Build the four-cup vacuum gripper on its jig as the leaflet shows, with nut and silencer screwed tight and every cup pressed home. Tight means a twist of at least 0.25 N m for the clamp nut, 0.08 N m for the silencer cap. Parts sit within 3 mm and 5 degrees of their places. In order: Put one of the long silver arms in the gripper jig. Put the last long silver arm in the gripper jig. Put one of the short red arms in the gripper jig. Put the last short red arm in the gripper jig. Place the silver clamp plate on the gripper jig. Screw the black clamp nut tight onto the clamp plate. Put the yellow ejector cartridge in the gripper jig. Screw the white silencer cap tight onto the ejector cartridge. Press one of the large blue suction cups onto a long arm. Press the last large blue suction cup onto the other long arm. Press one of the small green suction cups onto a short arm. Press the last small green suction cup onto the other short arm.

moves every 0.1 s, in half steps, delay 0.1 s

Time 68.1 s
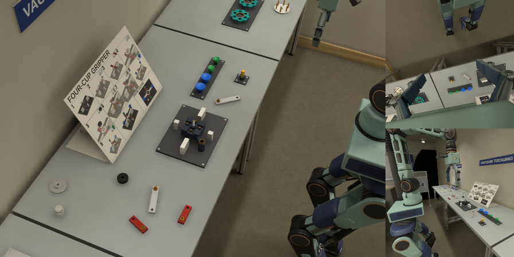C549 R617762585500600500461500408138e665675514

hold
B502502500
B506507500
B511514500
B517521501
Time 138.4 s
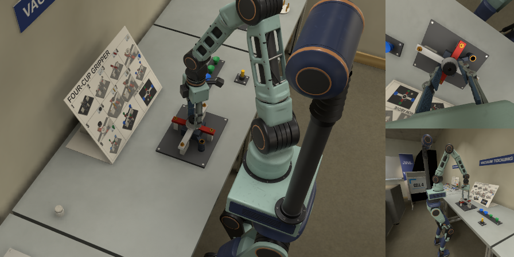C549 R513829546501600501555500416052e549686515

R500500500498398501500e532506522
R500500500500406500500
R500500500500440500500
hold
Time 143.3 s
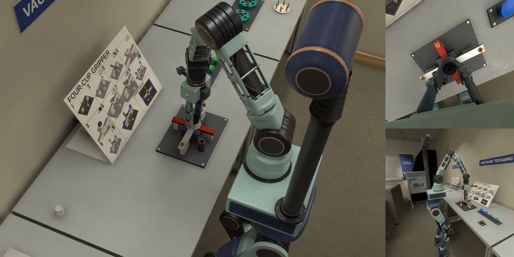C549 R512829546500600499558500582040e522689494

R503496500502416499500
R503500500500400500500
R500500500499396498500
R500500500499398498500
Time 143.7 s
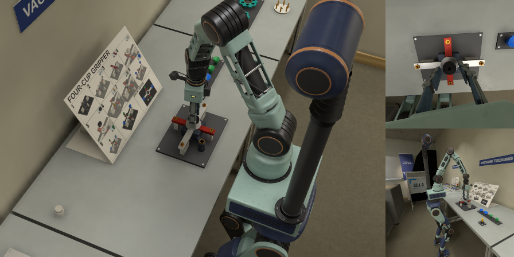C549 R512828546500600500499500600052e527687498

R500500500500398500500
R500500500500398500500
R500500500499398498500
R500500500499398498500
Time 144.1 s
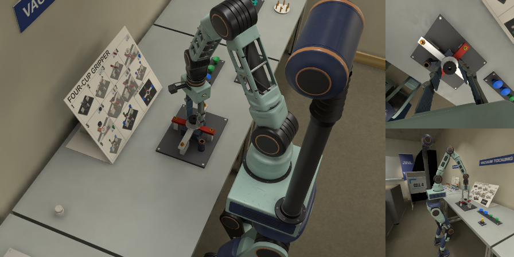C549 R512828546501600501429500570052e532686501

R500500500497398500500
R502500499497398500500
R500500500499398498500
R500500500500398500500
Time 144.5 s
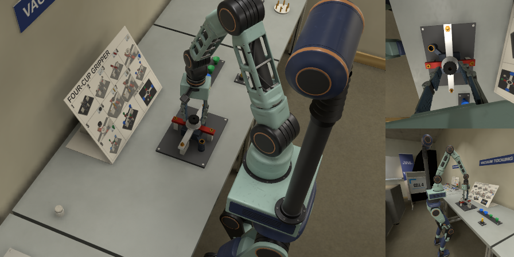C549 R513828546501600501400501500052e537685505

R500500500500398500500
R503500500499398498500
R500500500499396498500
R500500500497398500500
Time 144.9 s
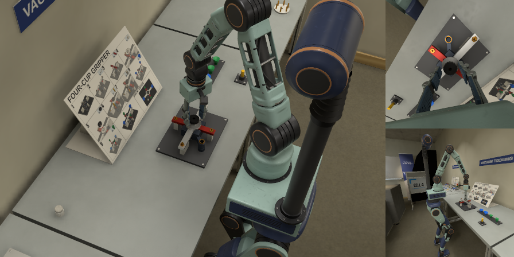C549 R513828547501600501429501430052e541685509

R500500500498398501500
R500500500500396500500
R500500500500396500500
R500500500499398498500e527504522
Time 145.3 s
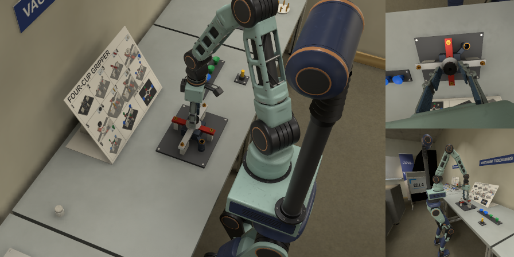C549 R513828547500600501500501400052e546685512

R501500502500398500500
R500500500500398500500
R500500500500398500500
R500500500500396500500
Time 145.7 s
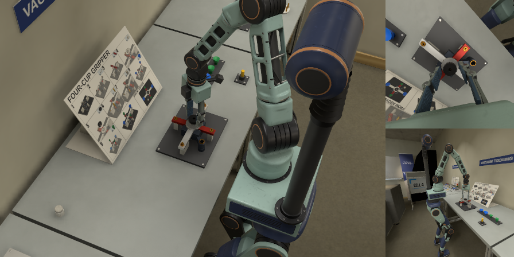C549 R513828547501600501577500436052e552686516

R500500500500404500500
R500500500500440500500
hold
hold
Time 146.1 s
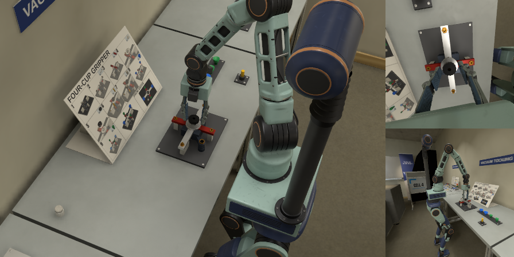C549 R513828547500600501597500477052e555687519

hold
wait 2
R500502500
hold
hold
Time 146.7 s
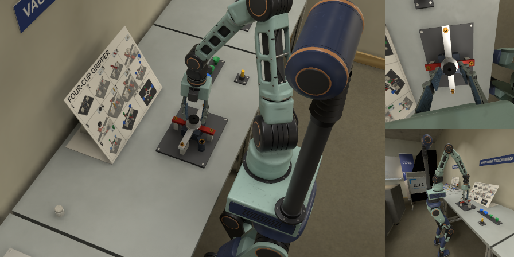C549 R513829547500600501597500476052e555687519

hold
R500500500500502500460
R500500500500504500460
R500500500500504500460
R502500499499512498460
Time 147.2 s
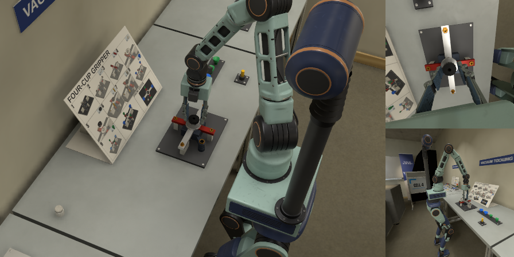C549 R513829547500600501597500474039e554687519

R502500499500548500500
R502500499500584500500
R502500499500600500500
R502500499500604500500
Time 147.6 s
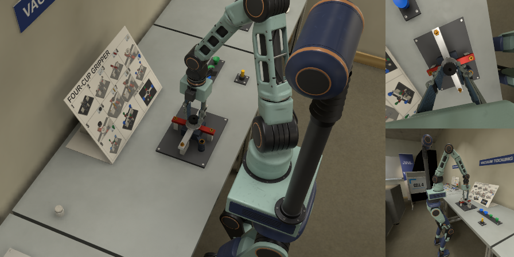C549 R513829547500600501577500436038e551686516

R502500499500602500500
R500500500500602500500
R500500500500604500500
R500500500500602500500
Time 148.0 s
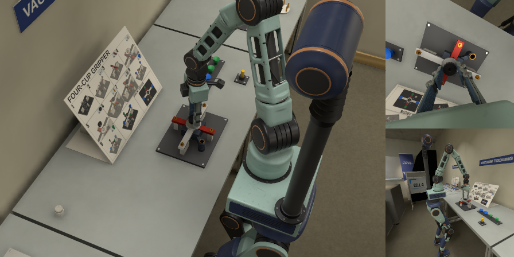C549 R513829546501600501499501400038e546685512

R500500500500602500500
R498500501501602502500
R500500503501602502500
R500500503503604500500
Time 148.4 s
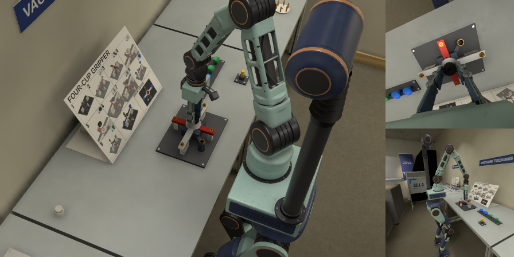C549 R513829546500600500437501422038e541685509

R500500503502604499500
R500500503503602500500
R501500504503602500500
R501500504503602500500
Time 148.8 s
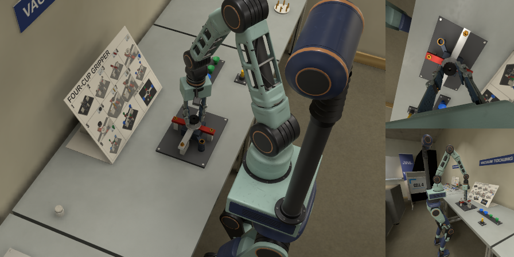C549 R512829546500600500401500489038e536685505

R503500503502602499500e484500487
R503500503503602500500
R503498503503604500500
R503498503503604500500
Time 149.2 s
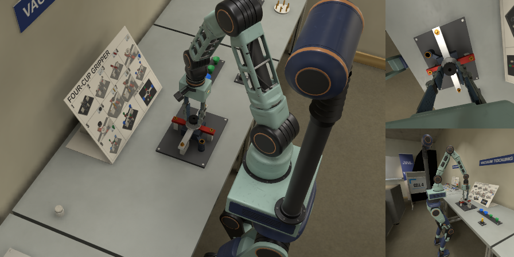C549 R512829546500600500422500562038e532686502

R504498502503602500500
R504498502503602500500
R504498502503602500500
R506498500504604499500
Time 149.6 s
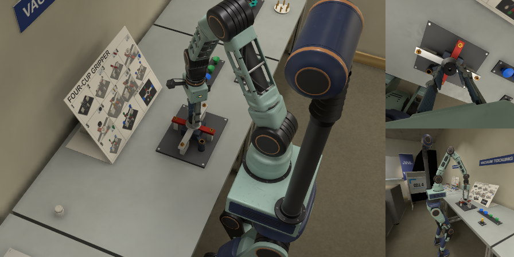C549 R512829546500600499488501599038e527687498

R504498499504604499500
R504498499504596499500
R504498499503558497500
R504498499503520497500
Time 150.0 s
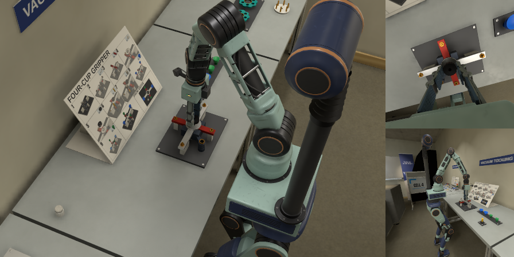C549 R512829546499600500556500583038e522689495

hold
hold
R502498499502496499513
R502498499502486499500
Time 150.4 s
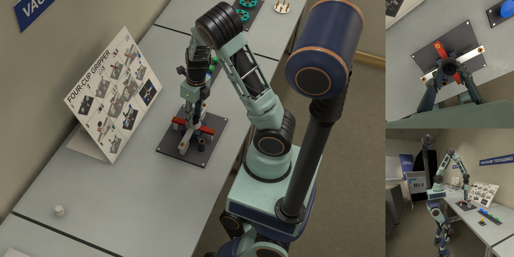C549 R512829546499600500559500581039e522689494

R502498499502450496500
R500502500500416497500
R498502501499400498500
R501500502499396498500
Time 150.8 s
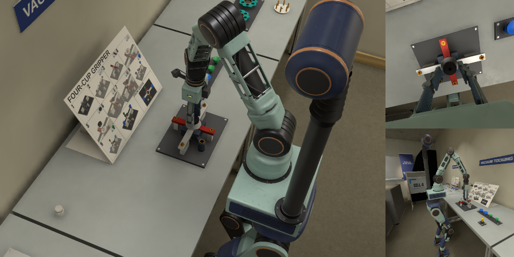C549 R512829546501600501519499598051e525687497

R502498499500396500500
R500500500500398500500
R500500500499398498500
R500500500499396498500
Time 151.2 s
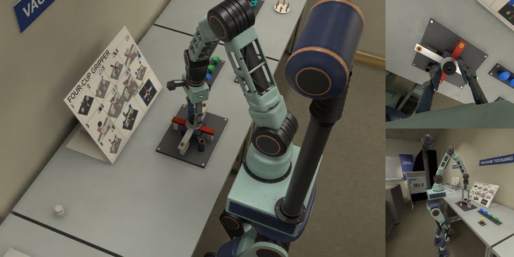C549 R512829546501600501444499583051e531686501

R500500500497398500500
R500500500497398500500
R500500500499398498500
R500500500500398500500
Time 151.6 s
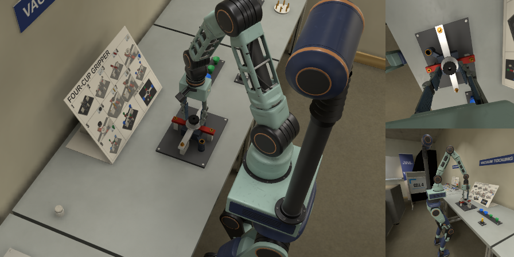C549 R512829547501600501400501510051e535685505

R500500500500398500500
R502500499499398498500
R502500499499398498500
R500500500497398500500
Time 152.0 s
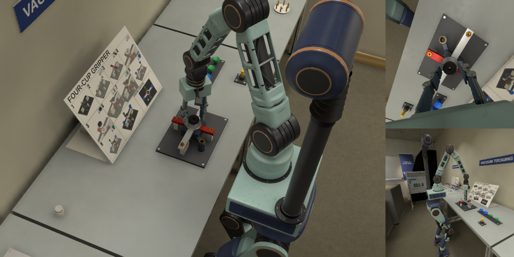C549 R512829546501600501416501445051e540685508

R500500500497398500500
R500500500500398500500
R500500500500396500500
R500500500500398500500
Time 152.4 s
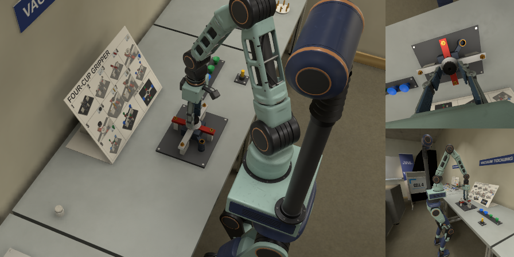C549 R513829547500600501480501402051e545685512

R500500500500398500500
R500500500499396498500
R502500499499398498500
R500500500500406500500
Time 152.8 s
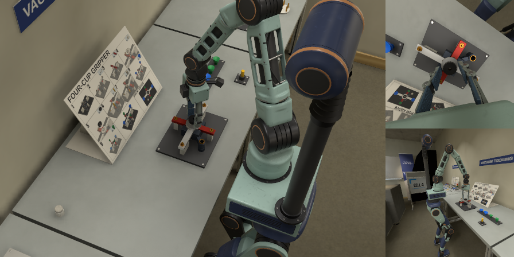C549 R513829547501600501555500416051e549686515

R500500500500440500500
hold
hold
hold
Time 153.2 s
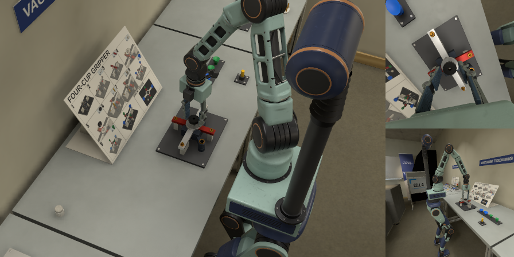C549 R513829547501600501581500441051e551686517

R500500500500502500460
R500500500500504500460
R500500500500506500460
R500500500500514500460
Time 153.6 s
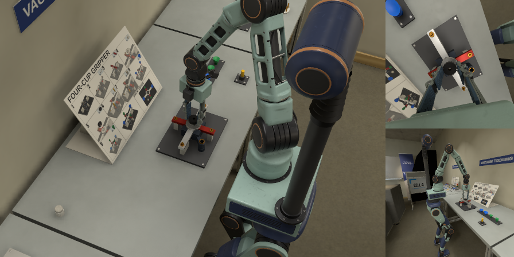C549 R513829547501600501579500439039e551686516

R500500500500548500500
R500500500501584502500
R500500500501600502500
R500500500501602502500
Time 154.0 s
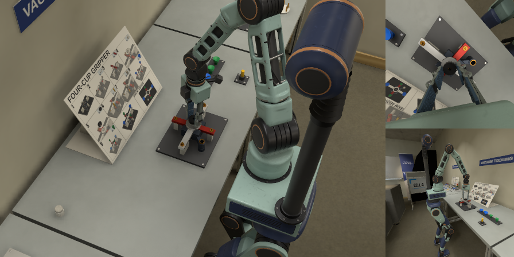C549 R513829547501600501528500404038e547686514

R500500500501602502500e485498486
R500500500501604502500
R500500500503602500500
R500500500503602500500
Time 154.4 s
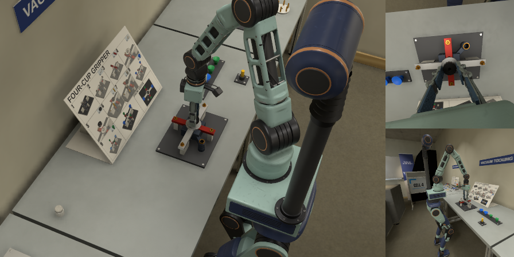C549 R513829546500600500461500408038e544685511

R500500500503604500500
R500500500502602499500
R500498500502602499500
R500498500502602499500
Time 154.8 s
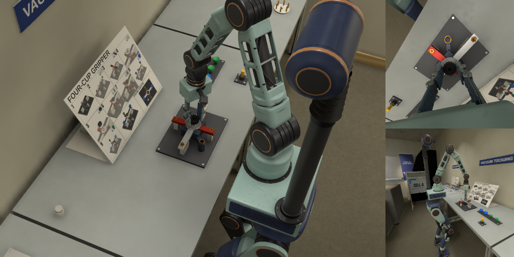C549 R512829546500600500408500462038e539685507

R500498500502602499500
R498498501502602499500
R498498501502602499500
R498498501502604499500
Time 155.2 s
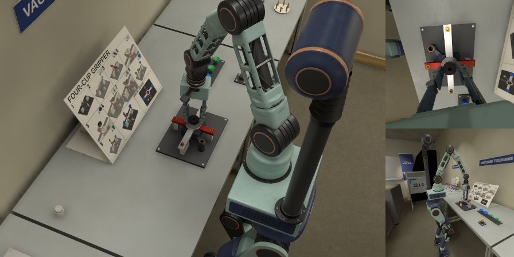C549 R512829546500600500407500538038e534686504

R500498500502604499500
R500498500502602499500
R500498500502602499500
R500498500502604499500e479504481
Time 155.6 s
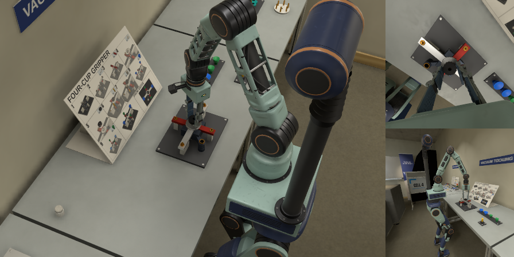C549 R512829546500600500470500595038e529687500

R500498500503604500500
R500498500503596500500
R500498500503562500500
hold
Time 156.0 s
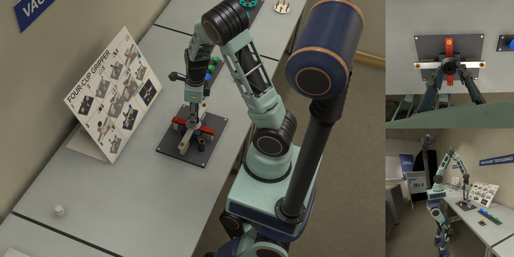C549 R512829546500600500523500597038e525688496

R501498502
R501498502500502500500
hold
R501498502500506500500
R501498502500522500500
R501498502500538500500
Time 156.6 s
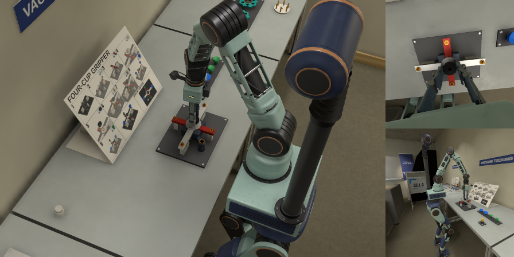C549 R512829546500600500527500596037e524688496

R501498502502532499500
hold
hold
R501498502501504502500
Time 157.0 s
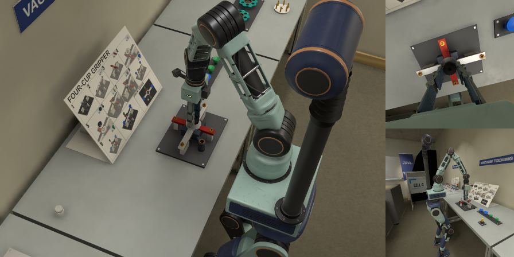C549 R512829546501600500541500591037e523688495

hold
hold
R500498500502504499516
hold
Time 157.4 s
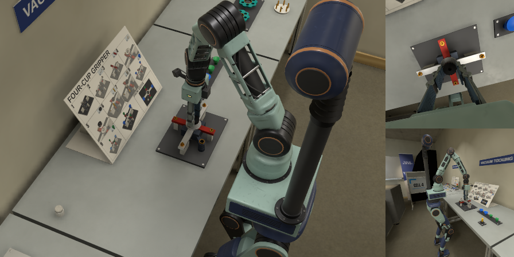C549 R512829546500600500542500591037e523688495

hold
R500498500
R500500500500500500500
R500500500
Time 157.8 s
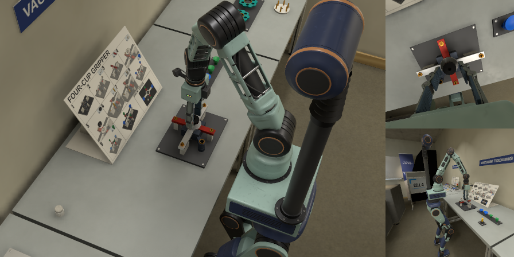C549 R512828546501600501543499590053e523688495

R500496500
R500482500
R502468506500498500500
R515452524500488500500
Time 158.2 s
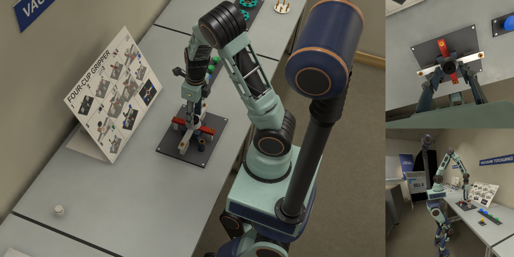C549 R512826547501600501543499590054e525686493

R531444545500478500500
R543458563497472500500
R549480576497466500500
R553498584499462498500
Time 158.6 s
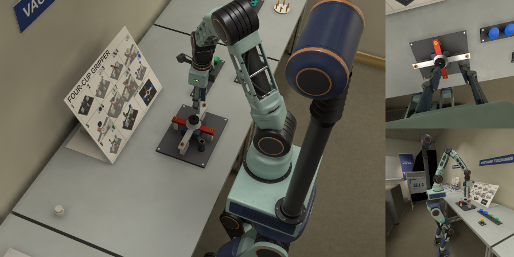C549 R520816557500600500527500596054e532685498

R555506582500462500500
R553510578500464500500
R555512579502464499500
R553514581502462499500
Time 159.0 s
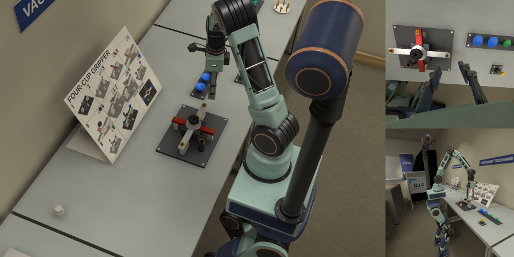C549 R531817575500600500498500600054e532690512

R553512581501462502500
R553512581501462502500
R553512581500464500500
R553512581500464500500
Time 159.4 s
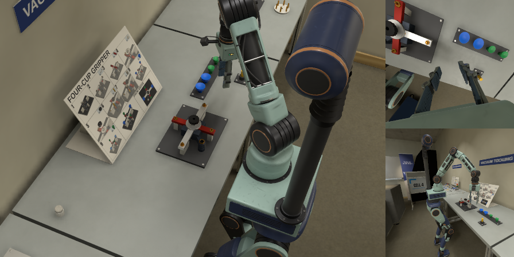C549 R545820595500600499467501594054e537697526

R553514581501462502500
R555516579501462502500
R552520579503464500500
R549528576503466500500
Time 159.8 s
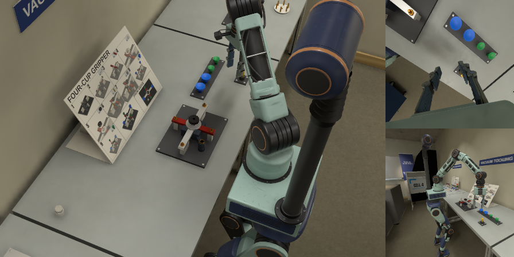C549 R555823610500600499444501583054e544706540

R546534569503468500500
R532536546501478502500
R515534524500490500500
R505520509502496499500
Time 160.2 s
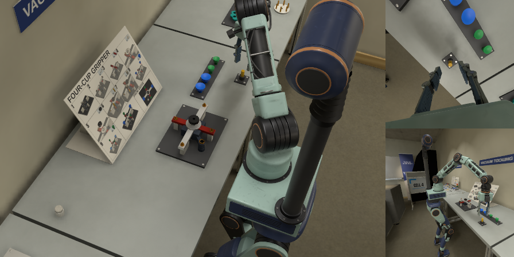C549 R564830623500600499429501570054e550717550

hold
hold
hold
R495514497501500502482
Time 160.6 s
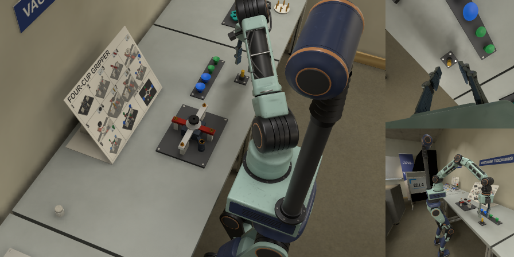C549 R564832623500600499428501569054e550717550

R493530495
R496538495
R497534497
R500518500
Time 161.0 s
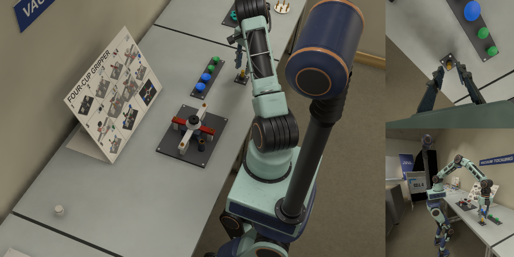C549 R563839623500600500428500569036e550719552

R502506499
hold
R500500500
R498500501500500500464
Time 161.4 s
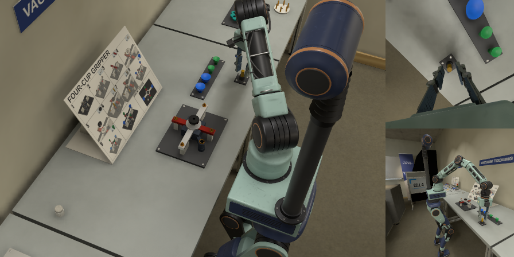C549 R563840623500600500428500569036e550720552

R500500500
hold
hold
hold
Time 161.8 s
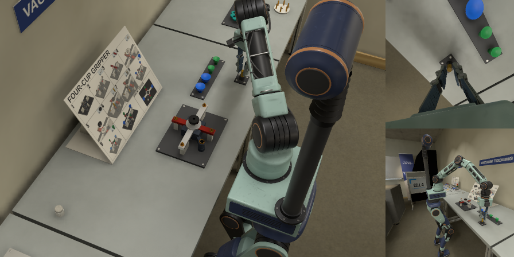C549 R563840623500600500428500569013e550720552

hold
R500498500
R500484500
R499466498
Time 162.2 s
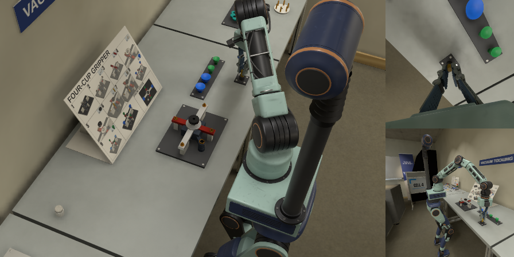C549 R563839623500600500428500569012e550719551

R494442490499496498500
R489426478499488498500
R478430453500476500500
R471448430500466500500
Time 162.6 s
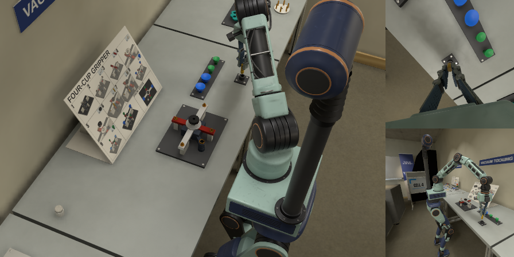C549 R562826619500600500424500565012e549708543

R464468418499462498500
R461480418497460500500
R461488418497458500500
R463492416497458500500
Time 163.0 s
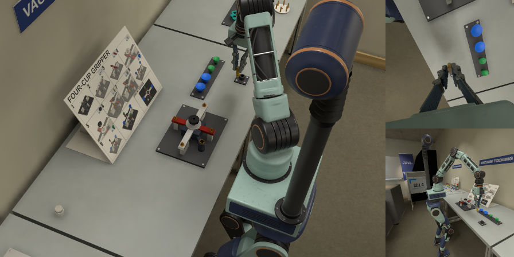C549 R554820601500600501408500540012e548695530

R463494416497458500500
R463494416498458501500
R461494415498460501500
R461494415499460498500
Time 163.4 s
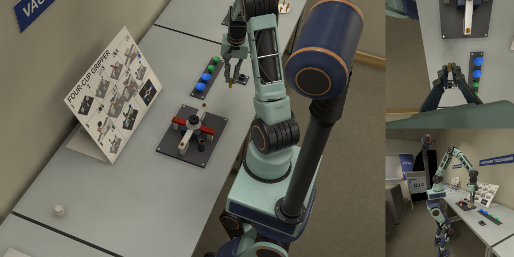C549 R545818583500600501400500509012e549687518

R463494416499458498500
R463494416497458500500
R463494416498460501500
R463494416498458501500
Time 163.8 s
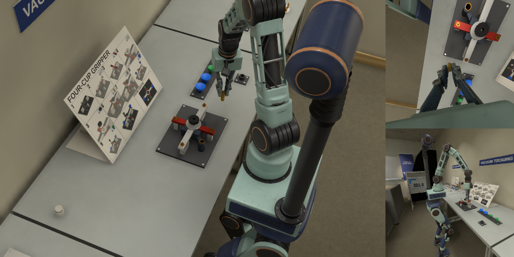C549 R537817565500600501403501477012e551681506

R463494416497458500500
R461496415497458500500
R461500415498460501500
R463506416498460501500
